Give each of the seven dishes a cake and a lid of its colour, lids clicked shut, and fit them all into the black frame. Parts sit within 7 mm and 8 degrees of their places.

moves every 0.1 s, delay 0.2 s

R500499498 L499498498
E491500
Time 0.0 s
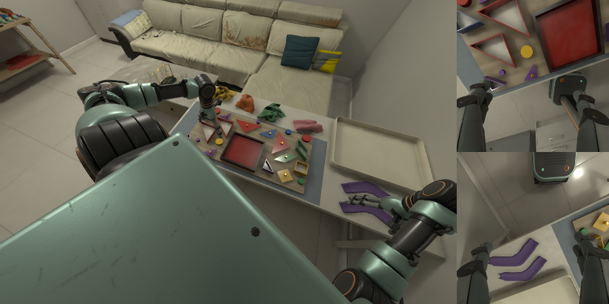C559 R628654272501600501431500572126t500425646i512574647m488574647e574620221 L475654378502600498569498428126t500575645i512426647m488426647e410578335 E547559

E470499
L500499498 E438497
E404496
E375495
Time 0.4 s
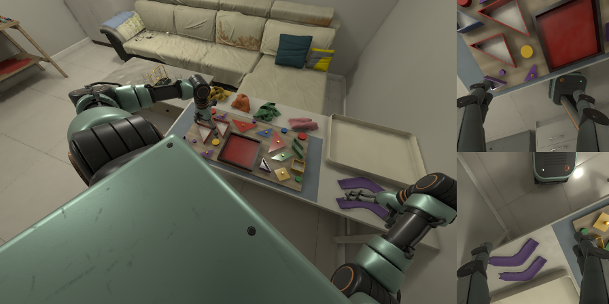C559 R624654285501600501424500565126t500425646i512574647m488574647e575620228 L461654375502600498576498435126t500575645i512426647m488426647e400578326 E542559

E355494
E348494
E353494
E372495
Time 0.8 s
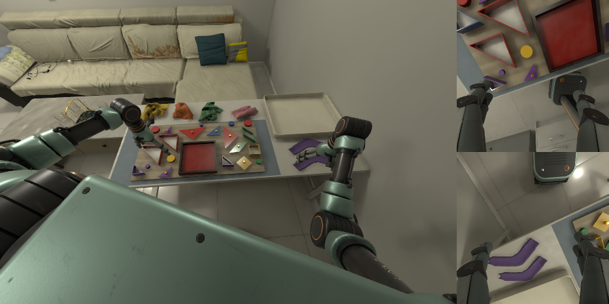C558 R577654343500600501401500515126t500425646i512574647m488574647e565620269 L391654334502600500599497485126t500575645i512426647m488426647e366579259 E510557

E401496
E437497
hold
hold
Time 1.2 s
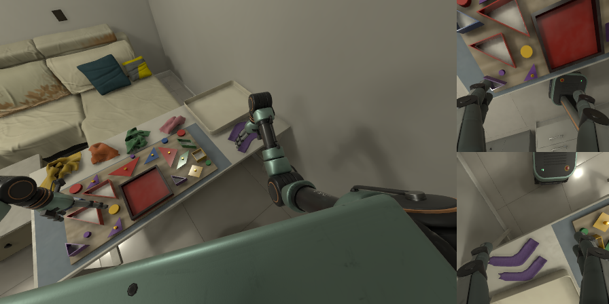C556 R518654366500600501405500468126t500425646i512574647m488574647e541621295 L357654273502600501595498531126t500575645i512426647m488426647e368579196 E483556

hold
hold
hold
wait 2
B502501504
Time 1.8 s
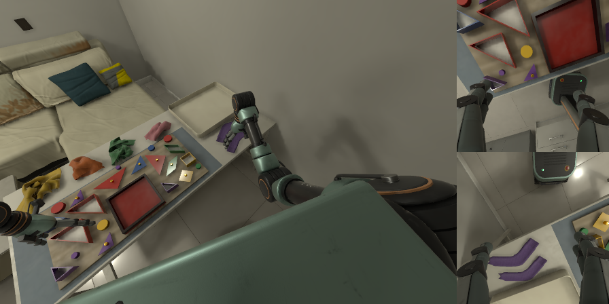C556 R512654367500600501407500464126t500425646i512574647m488574647e538621297 L355654267502600501593498536126t500575645i512426647m488426647e370579190 E480556

B506503512
B512505523
B518507534
R498500501 B523510544
B526512551
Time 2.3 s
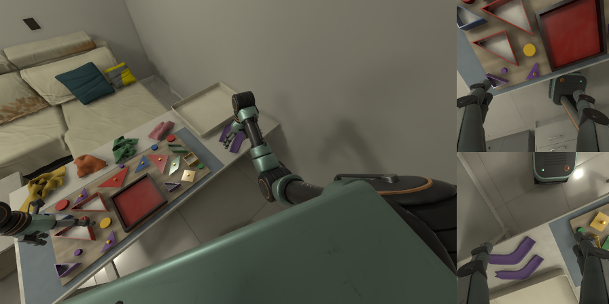C556 R511654367499600501407500464126t500425646i512574647m488574647e535621300 L355654267502600501593498536126t500575645i512426647m488426647e369580190 E480556

B530514560
B534516569
B537518574
B539519578
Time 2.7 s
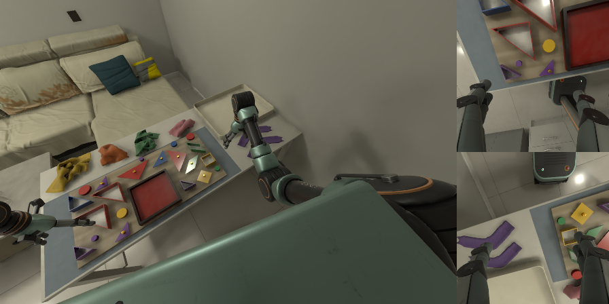C556 R511655367499600501407500464126t500425646i512574647m488574647e534621299 L355654267502600501593498536126t500575645i512426647m488426647e369579188 E480556

B541520581
B542520583
B542521585
B541520583
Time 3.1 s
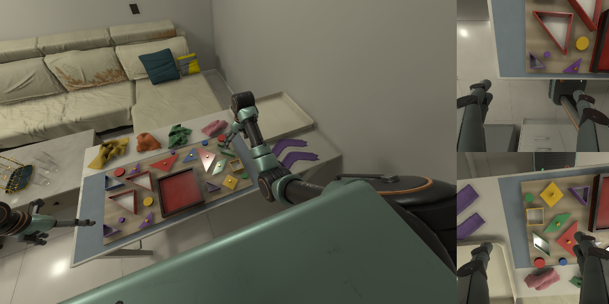C556 R511655367500600501407500464126t500425646i512574647m488574647e534621300 L355654267502600501593498536126t500575645i512426647m488426647e369579187 E480556

B540520580
B539519579
B536518573
B533515565
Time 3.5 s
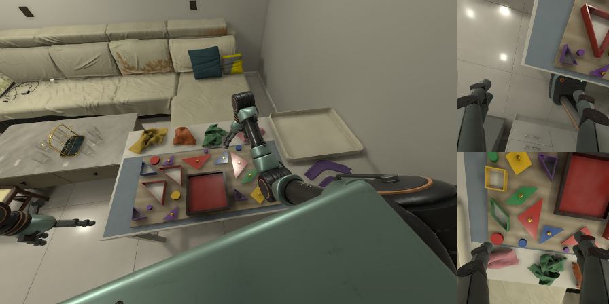C556 R512655367500600501407500464126t500425646i512574647m488574647e534621299 L355654267502600501593498536126t500575645i512426647m488426647e369579187 E480556

B529513557
B525512551
B520509541
B516507531
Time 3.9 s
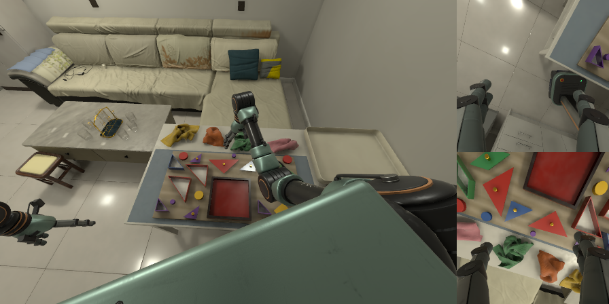C556 R512655367500600501407500464126t500425646i512574647m488574647e537621298 L356655267503600501593497536126t500575645i512426647m488426647e370579188 E480556

B510504520
B505502510
hold
hold
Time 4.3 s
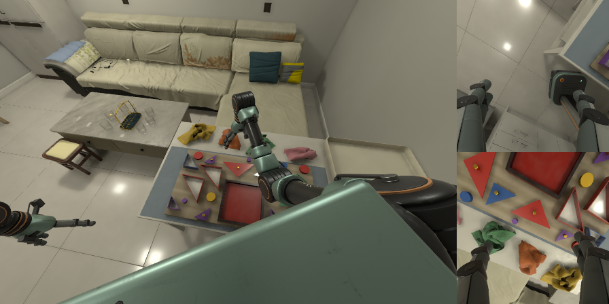C556 R512655367500600501407500464126t500425646i512574647m488574647e539621297 L356655267503600501593497536126t500575645i512426647m488426647e371579189 E480556

hold
hold
hold
R502505502
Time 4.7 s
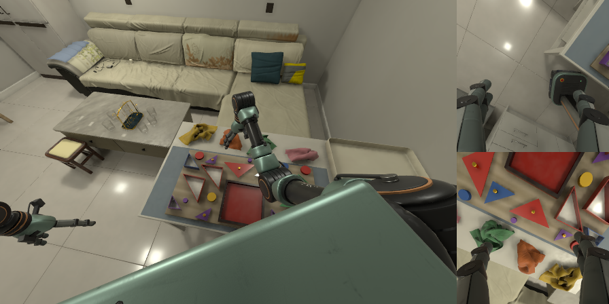C556 R512655367499600501407500464126t500425646i512574647m488574647e538621297 L355654267502600501593498536126t500575645i512426647m488426647e369579190 E480556

R505512505t500504500i500496500m500496500
R510523510t500512500i500488500m500488500
R514533514500500501500
R520545516t500510499i500489499m500489499
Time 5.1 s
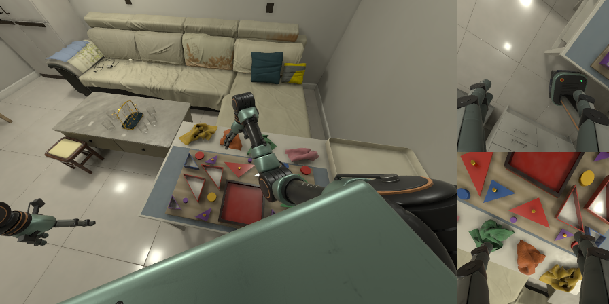C556 R513658369500600501407500464126t500427646i512571647m488571647e540621298 L355655267502600501593497536126t500575645i512426647m488426647e370579190 E480556

R524553516500500502500t500507499i500490499m500490499
R529557513t500506500i500489500m500489500
R532556509t500506500i500488500m500488500
R527549504501500501500t500506500i500487500m500487500
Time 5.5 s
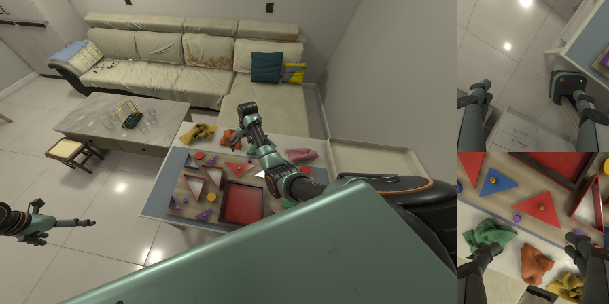C556 R520678375498600500407498464099t500440645i512556646m488556646e547620301 L355654267502600501593498536126t500575645i512426647m488426647e370579190 E480556

R520542501t500507500i500488500m500488500
R513530500t500508500i500488500m500488500
R508519499t500509500i500488500m500488500
Rt500509500i500488500m500488500
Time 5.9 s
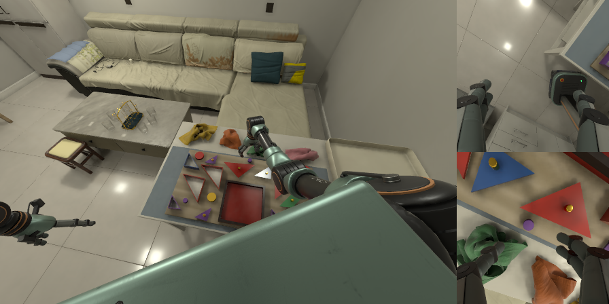C556 R530698377497600500407497464078t500447645i512542646m488542646e550618303 L355654267502600501593498536126t500575645i512426647m488426647e370579190 E480556

R502502499t500509500i500488500m500488500
Rt500509500i500495500m500495500
Rt500512500i500495500m500495500
Rt500512500
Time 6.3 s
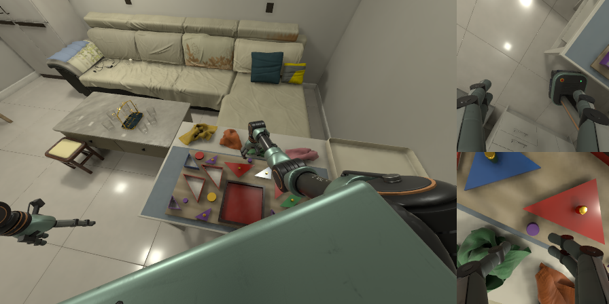C556 R531701377497600500407497464054t500458646i512529647m488529647e550618304 L355654267502600501593498536126t500575645i512426647m488426647e370579190 E480556

Rt500508500i500499500m500499500
Rt500507498i500492498m500492498
R501498499t500503500i500499500m500499500
Rt500506499i500496499m500496499
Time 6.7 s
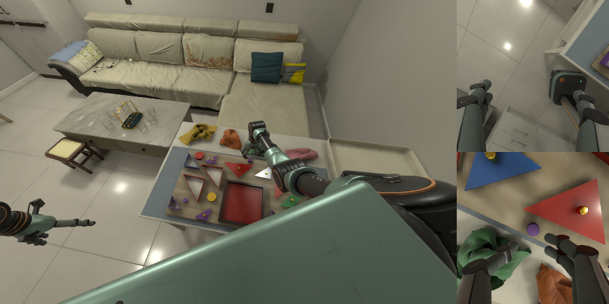C556 R531701377497600500407498464039t500470646i512526647m488526647e550618304 L355654267502600501593498536126t500575645i512426647m488426647e370579190 E480556

Rt500514497i500492498m500492498
Rt500501501i500502501m500502501
Rt500497501i500504501m500504501
R502499498500505501500
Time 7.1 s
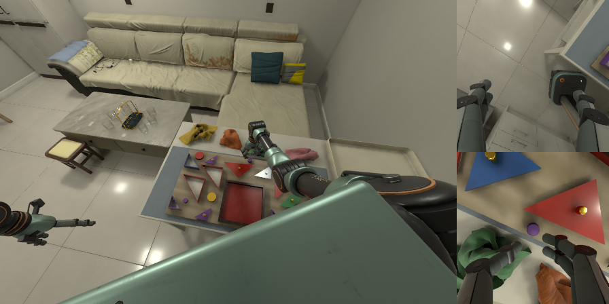C556 R531701377497600500407498464023t500479644i512520645m488520645e550618304 L355654267502600501593498536126t500575645i512426647m488426647e370579190 E480556

R503499495500515501500
R504499491500522500500
R503500490500524500500
R503500493500519500500
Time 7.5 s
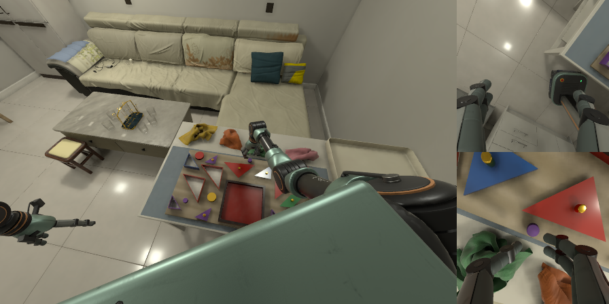C556 R532701376497600501403497476034t500474645i512525646m488525646e552620301 L355654267502600501593498536126t500575645i512426647m488426647e370579190 E480556

R502499496
R501499498500503500500
hold
hold
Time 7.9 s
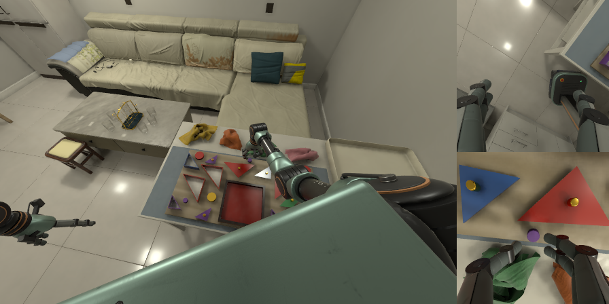C556 R532701374497600501400497497035t500474645i512525646m488525646e553621299 L355654267502600501593498536126t500575645i512426647m488426647e370579190 E480556

R501509499
R501518499
R501519500500500501500
R501514500t500503500i500497500m500497500
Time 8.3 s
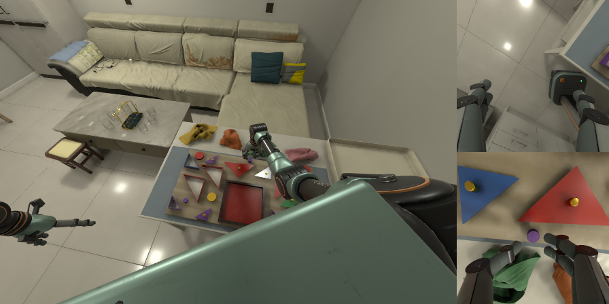C556 R532704374497600501400497498035t500474645i512525646m488525646e552620300 L355654267502600501593498536126t500575645i512426647m488426647e370579190 E480556

R501509500i500498500m500498500
R501506499i500497500m500497500
R501502499t500504500i500496500m500496500
Rt500504500i500496500m500496500
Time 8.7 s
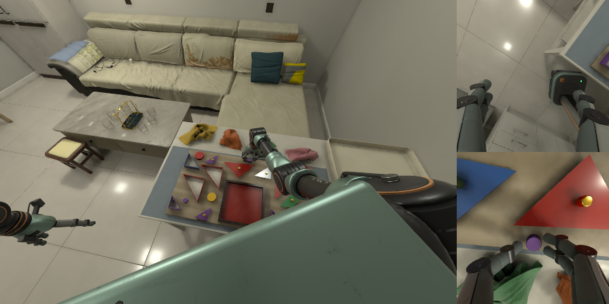C556 R532710374497600501400497498031t500476645i512523646m488523646e550619302 L355654267502600501593498536126t500575645i512426647m488426647e370579190 E480556

Rt500504500i500496500m500496500
Rt500504500i500496500m500496500
Rt500504500i500496500m500496500
Rt500502500i500495500m500496500
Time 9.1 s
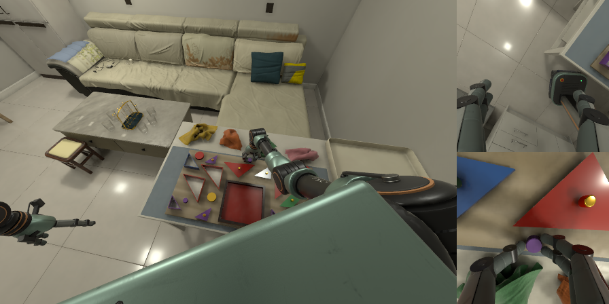C556 R532710374497600501400497498022t500480645i512519646m488519646e550619302 L355654267502600501593498536126t500575645i512426647m488426647e370579190 E480556

Rt500499500i500501500m500498500
R501500499t500504499i500497499m500498499
Rt500509497i500495498m500495498
Rt500512495i500492497m500493497
Rt500511496
R501498499i500491497m500492497
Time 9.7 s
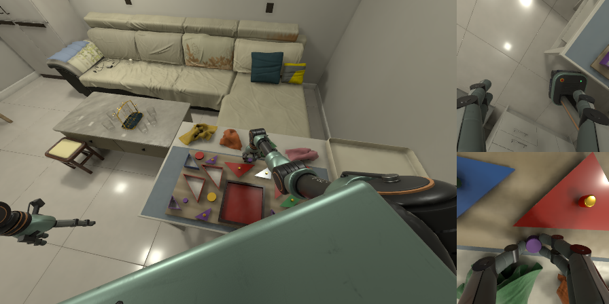C556 R532710374497600501400497498018t500482645i512518646m488517646e550619302 L355654267502600501593498536126t500575645i512426647m488426647e370579190 E480556

R501490498m500492498
R502481495
R505476485500501500500
R509474473500502500500
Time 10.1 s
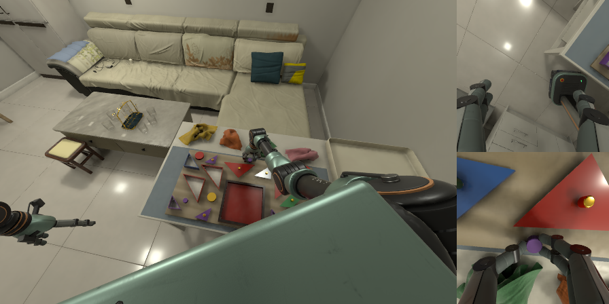C556 R532708373497600501400497498017t500483645i512517646m488517646e552621300 L355654267502600501593498536126t500575645i512426647m488426647e370579190 E480556

R514480458500503500500
R517489444499504500500
R519497436499505500500
R518499435499505500500
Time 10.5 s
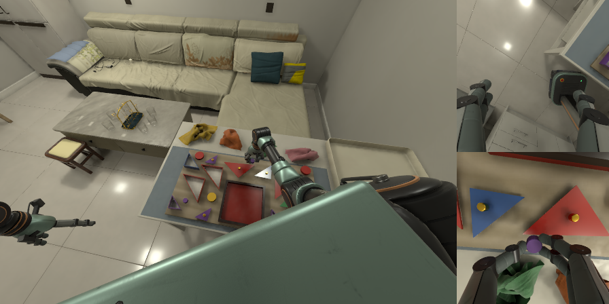C556 R536699361497600502400497501017t500483645i512517646m488516646e562629282 L355654267502600501593497536126t500575645i512426647m488426647e370579190 E480556

R517500434499505500500
R517501436500505500500
R517501436500505500500
R517500435499505501500
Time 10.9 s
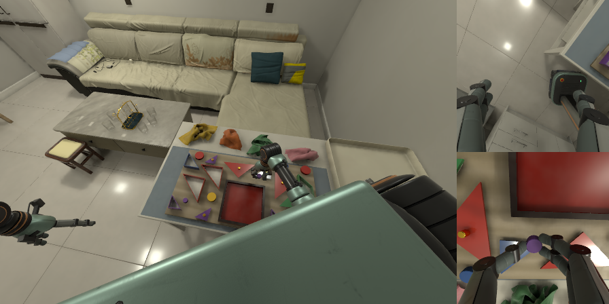C556 R543698335497600502400497508017t500483645i512517646m488516646e575630258 L355654267502600501593498536126t500575645i512426647m488426647e370580190 E480556

R517499434499505501500
R518499435500505500500
R518500438500504500500
R517500438499504500500
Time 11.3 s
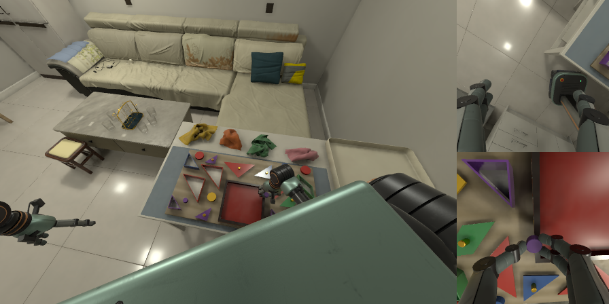C556 R550698308497600502401497515017t500483645i512517646m488516646e588622235 L355654267502600501593498536126t500575645i512426647m488426647e370580190 E480556

R513500450499504500500
R510500464
R506500481500501500500
hold
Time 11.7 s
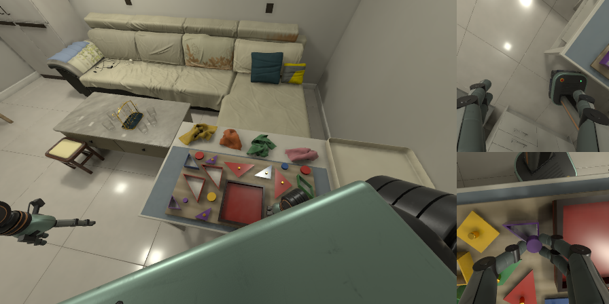C556 R556698286497600502402497521017t500483645i512517646m488516646e595610220 L355654267502600501593498536126t500575645i512426647m488426647e370580191 E480556

hold
hold
hold
R501500499
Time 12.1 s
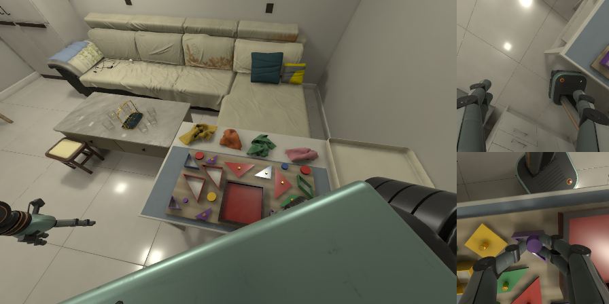C556 R557698282497600502402497522017t500483645i512517646m488516646e595609218 L355654267502600501593498536126t500575645i512426647m488426647e370580191 E480556

R501501499
hold
hold
hold
